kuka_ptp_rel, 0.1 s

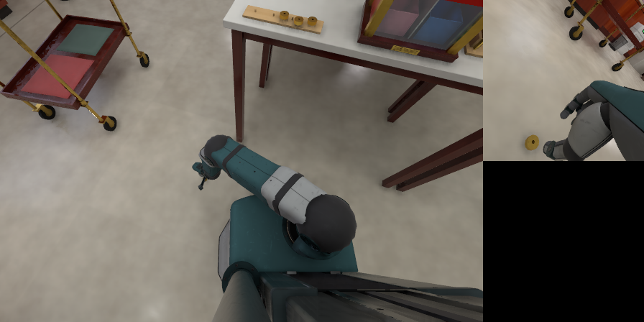R joints -47 103 67 -27 -2, 415 398 113, 1 -1 -100, 67 74 0, 27, tips 15 17 124, 15 76 125, 7 43 74. Torso joints 294. Base. Head 0 66. Camera 0 173 1222, 41 0 -91, 0 -100 0

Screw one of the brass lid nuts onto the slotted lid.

PTP_REL {A1 0.00, A2 0.06, A3 -0.13, A4 0.06, A5 0.00}
GRIP(27.0)
SET_torso({t1 -8.0})
